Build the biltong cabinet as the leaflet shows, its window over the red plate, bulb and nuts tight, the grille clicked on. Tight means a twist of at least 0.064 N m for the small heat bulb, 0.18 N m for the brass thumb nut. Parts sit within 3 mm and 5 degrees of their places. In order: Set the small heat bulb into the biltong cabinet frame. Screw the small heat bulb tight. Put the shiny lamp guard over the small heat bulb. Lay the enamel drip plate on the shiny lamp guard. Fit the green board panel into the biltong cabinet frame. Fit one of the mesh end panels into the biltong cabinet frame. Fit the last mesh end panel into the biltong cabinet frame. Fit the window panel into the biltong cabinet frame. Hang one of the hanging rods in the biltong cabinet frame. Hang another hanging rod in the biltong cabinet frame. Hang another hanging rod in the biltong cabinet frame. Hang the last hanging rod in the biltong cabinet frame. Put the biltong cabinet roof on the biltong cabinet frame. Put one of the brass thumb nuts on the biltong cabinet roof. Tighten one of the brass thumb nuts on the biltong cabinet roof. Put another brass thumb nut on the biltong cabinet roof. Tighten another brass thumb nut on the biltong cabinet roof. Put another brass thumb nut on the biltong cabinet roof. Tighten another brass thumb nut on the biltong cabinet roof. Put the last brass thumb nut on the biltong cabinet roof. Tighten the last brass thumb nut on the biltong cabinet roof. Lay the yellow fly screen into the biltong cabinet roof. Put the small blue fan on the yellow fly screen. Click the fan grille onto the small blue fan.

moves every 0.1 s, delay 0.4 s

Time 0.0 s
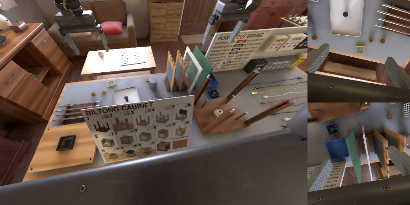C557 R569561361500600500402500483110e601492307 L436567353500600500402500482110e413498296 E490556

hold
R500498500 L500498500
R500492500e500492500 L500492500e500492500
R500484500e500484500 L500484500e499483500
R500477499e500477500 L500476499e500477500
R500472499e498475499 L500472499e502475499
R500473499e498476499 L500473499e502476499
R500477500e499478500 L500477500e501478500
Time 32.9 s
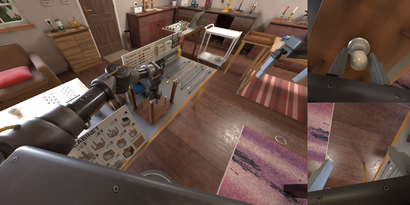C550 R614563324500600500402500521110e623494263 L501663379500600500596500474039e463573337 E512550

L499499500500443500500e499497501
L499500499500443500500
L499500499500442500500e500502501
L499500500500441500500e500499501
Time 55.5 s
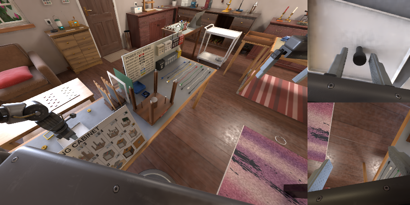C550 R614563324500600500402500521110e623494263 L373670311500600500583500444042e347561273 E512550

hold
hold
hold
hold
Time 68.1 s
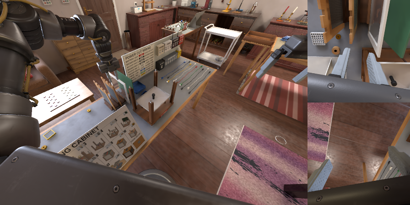C550 R614563324500600500402500521110e623494263 L437611383499600499581501559034e409523330 E512550

R504501498 B500500437
B500500431
L500499500 B500500428
R499499499 B500500430
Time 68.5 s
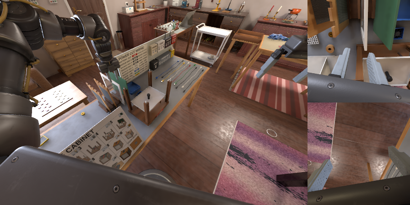C550 R614563324501600500402501521110e623494265 L437611383500600499581501559034e408523328 E512550

B500500435
B500500444
B500500458
R498499500 L498500499 B500500473
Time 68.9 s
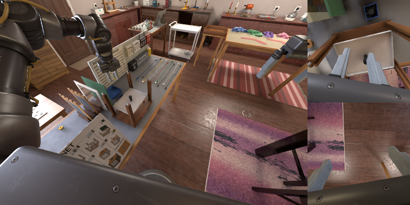C550 R614563324500600500402500521110e622494266 L437610384499600499581501559034e407523328 E512550

R497499501 B501500489
R496499502 L496501499 B506500498
B517500501
B529500500
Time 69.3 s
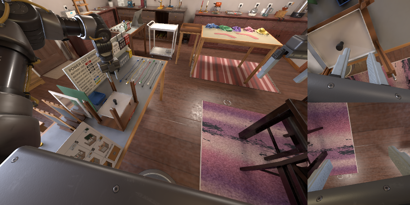C550 R614563324500600500402500521110e622494264 L437610384499600499581501559034e408523330 E512550

B540500500
B550500500
B558500499
B563500499
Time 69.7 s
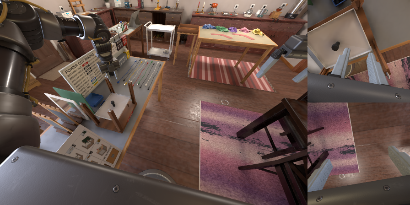C550 R614562324500600501402500521110e623494263 L437610384500600500581500559034e410523331 E512550

B565500499
B564500499
B561500499
L500499499 B557500499
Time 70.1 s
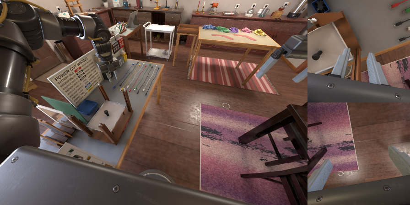C550 R614563324500600500402500521110e622494260 L437610383499600499581501559034e408523327 E512550

B550500499
B540500499
B529500500
B515500500
